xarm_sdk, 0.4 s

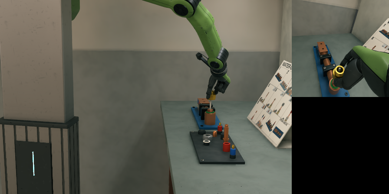R 313 -578 137, 18 34 -92, 88 -48 -1, 17, tips 16 25 124, 17 69 125, 6 45 63, -10 43 56. Base. Camera -1669 -724 560, 95 20 -22, 21 -98 1
arm.set_servo_cartesian([313.0, -577.9, 137.0, -179.6, -22.5, 61.2])
arm.set_gripper_position(151)
arm.move_thumb(15.5, 24.9, 124.1)
arm.move_index(17.0, 68.5, 125.3)
arm.move_middle(6.1, 45.4, 62.9)
arm.move_ring(-10.0, 43.5, 55.5)
base.move(0.0, 0.0, 0.0)

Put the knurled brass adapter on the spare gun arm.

arm.set_servo_cartesian([313.1, -577.1, 110.2, -179.8, -22.3, 44.2])
arm.set_gripper_position(18)
arm.move_thumb(17.9, 49.7, 116.2)
arm.move_index(19.2, 44.5, 117.2)
arm.move_middle(6.2, 45.5, 62.9)
arm.move_ring(-10.0, 43.5, 55.4)
